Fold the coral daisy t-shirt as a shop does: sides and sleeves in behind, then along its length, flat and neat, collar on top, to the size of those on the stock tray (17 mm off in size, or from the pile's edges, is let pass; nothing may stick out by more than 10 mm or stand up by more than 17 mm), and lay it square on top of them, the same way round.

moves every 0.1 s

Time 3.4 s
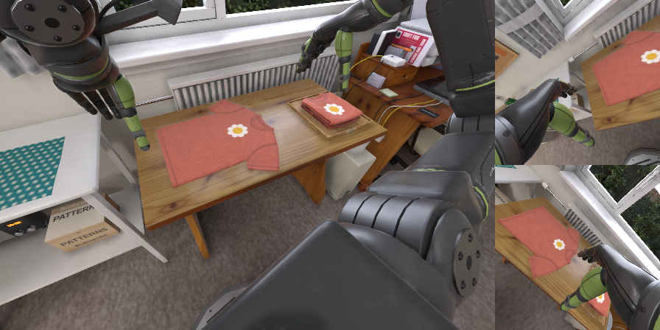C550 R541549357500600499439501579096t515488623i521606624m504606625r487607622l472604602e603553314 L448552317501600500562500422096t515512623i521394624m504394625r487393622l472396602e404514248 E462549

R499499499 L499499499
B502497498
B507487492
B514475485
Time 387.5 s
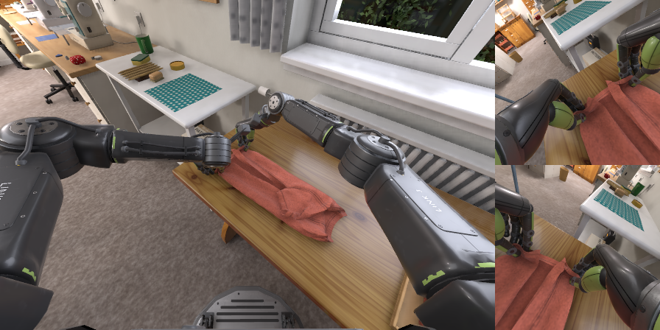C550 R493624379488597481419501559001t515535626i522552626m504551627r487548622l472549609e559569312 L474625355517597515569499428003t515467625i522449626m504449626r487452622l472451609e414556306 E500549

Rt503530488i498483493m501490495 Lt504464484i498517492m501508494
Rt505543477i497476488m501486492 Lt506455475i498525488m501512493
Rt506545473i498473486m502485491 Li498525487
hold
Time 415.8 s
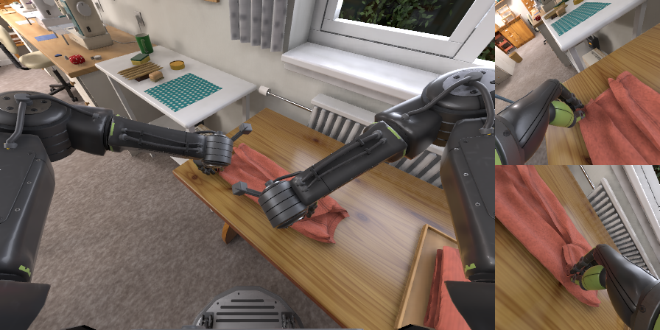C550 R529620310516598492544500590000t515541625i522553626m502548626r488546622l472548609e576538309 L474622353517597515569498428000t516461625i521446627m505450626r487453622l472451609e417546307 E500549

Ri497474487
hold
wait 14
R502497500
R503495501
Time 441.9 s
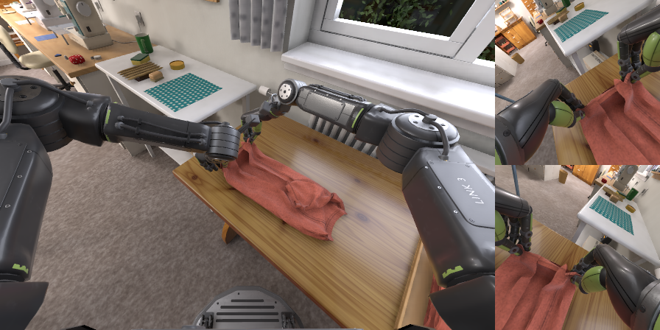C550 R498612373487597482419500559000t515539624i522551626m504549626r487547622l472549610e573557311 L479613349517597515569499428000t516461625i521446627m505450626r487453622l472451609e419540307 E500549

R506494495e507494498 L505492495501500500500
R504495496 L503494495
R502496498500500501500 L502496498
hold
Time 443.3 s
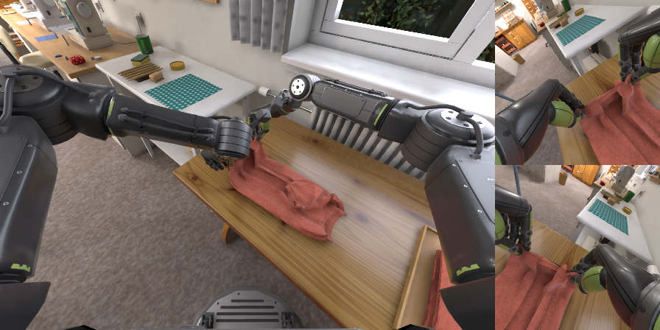C550 R504606369487597482419500559000t515539624i522551626m505549626r487547622l472549610e582553308 L485606345517597516569500428000t516461625i521446627m505450626r487453622l472451609e423537308 E500549

R513486490 L513486490
R513487490 L513487490
R512488490 L512488490
R511489491 L511490491
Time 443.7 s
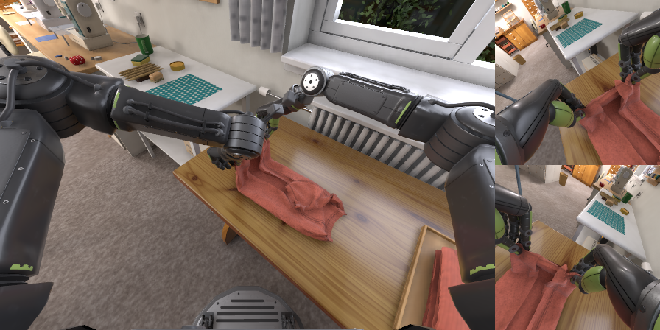C550 R510601365487597482419500559000t515539624i522551626m505549626r487547622l472549610e589550306 L490601341516597516569500428000t516461625i521446627m505450626r487453622l472451609e428535308 E500549

R510491492 L509492492e510493500
R507493493 L507494494
R504496496 L504496496
hold
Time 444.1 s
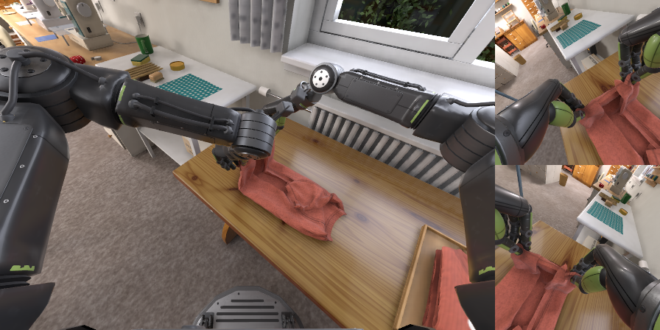C550 R514598363487597482419500559000t515539624i522551626m505549626r487547622l472549610e593549304 L494598339516597516570500428000t516461625i521446627m505450626r487453622l472451609e431532309 E500549

L499499499
hold
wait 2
R499499499
R498499499 L498499500
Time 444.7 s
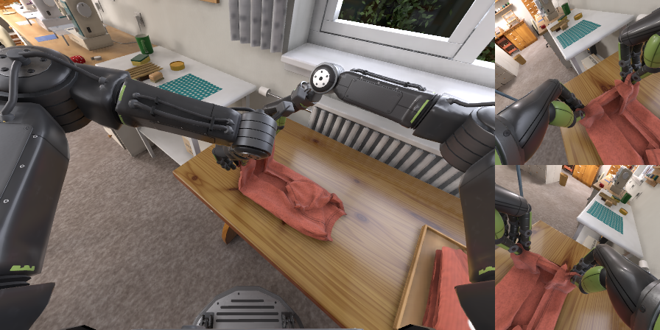C550 R514598363487597482419500559000t515539624i522551626m505549626r487547622l472549610e593549304 L494598338517597516570500428000t516461625i521446627m505450626r487453622l472451609e431532309 E500549

Re498496501
L499499499
hold
hold
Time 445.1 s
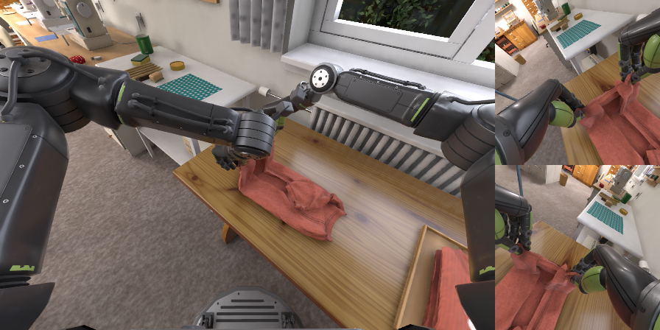C550 R513598363487597482419500559000t515539624i522551626m505549626r487547622l472549610e592548304 L494598339517597516570500428000t516461625i521446627m505450626r487453622l472451609e431532308 E500549

hold
B498497500
B492489500
B483478500
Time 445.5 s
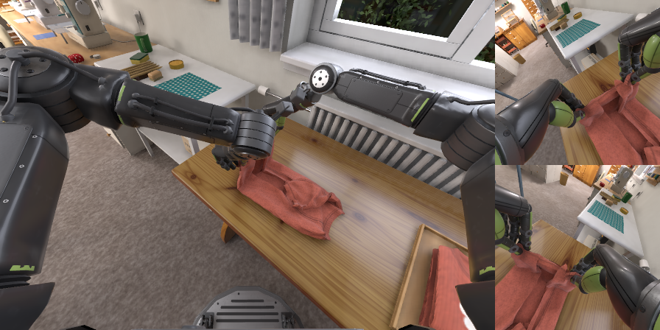C550 R514599362487597481419501559000t515539624i522551626m505549626r487547622l472549610e593548303 L494599338517597515569499428000t516461625i521446627m505450626r487453622l472451609e431532308 E500549

B474467500
B468459500
B464455500
B463454499
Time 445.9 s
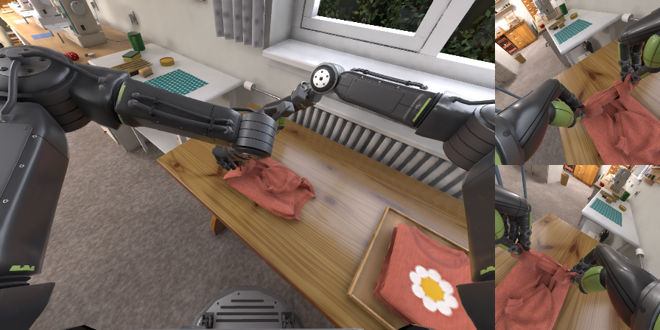C550 R513598363487597482419500559000t515539624i522551626m505549626r487547622l472549610e590548306 L494598338516597516569500428000t516461625i521446627m505450626r487453622l472451609e428532311 E500549

B466456499
B471462500
B477471500
B485481500
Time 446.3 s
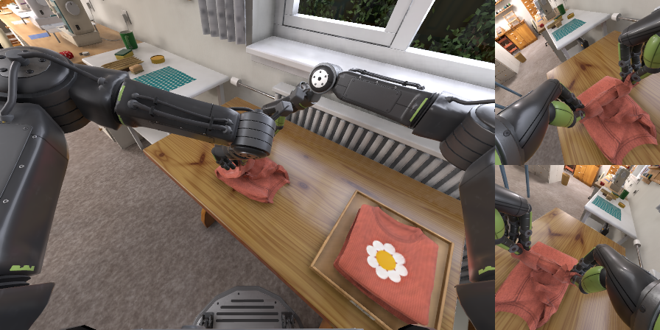C549 R513598364486597482419500559000t515539624i522551626m505549626r487547622l472549610e590548306 L493598339516597516570500428000t516461625i521446627m505450626r487453622l472451609e428532310 E500549

hold
hold
hold
hold
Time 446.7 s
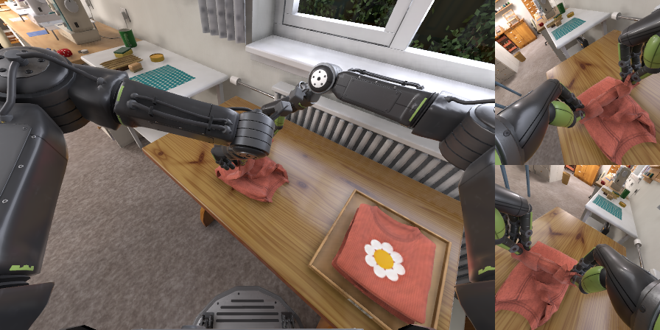C550 R513599363487597481419501559000t515539624i522551626m505549626r487547622l472549610e593548303 L494599339517597515570499428000t516461625i521446627m505450626r487453622l472451609e431532308 E500549

hold
hold
hold
hold
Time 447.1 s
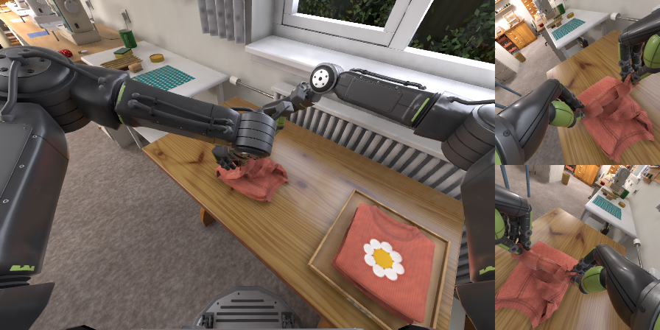C550 R513598363487597482419500559000t515539624i522551626m505549626r487547622l472549610e592548304 L494598339516597516570500428000t516461625i521446627m505450626r487453622l472451609e431532309 E500549

hold
hold
R501502497 L501502497
R503505496501499500500 L503505495
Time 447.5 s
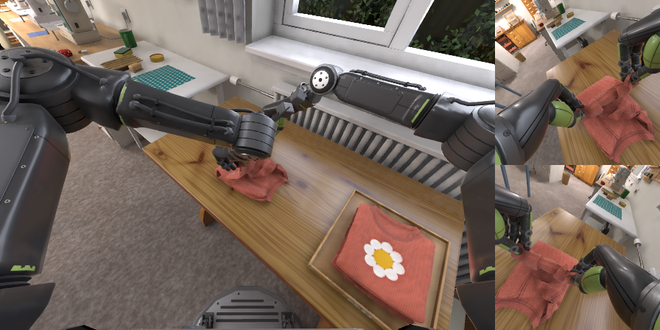C550 R514599363487597481419500559000t515539624i522551626m505549626r487547622l472549610e593548304 L494599338517597516570500428000t516461625i521446627m505450626r487453622l472451609e431533309 E500549

R504508495 L505507494500499500500
R505509495500499500500 L506509494
R506510494 L507510493500499500500
R506511493 L507511492
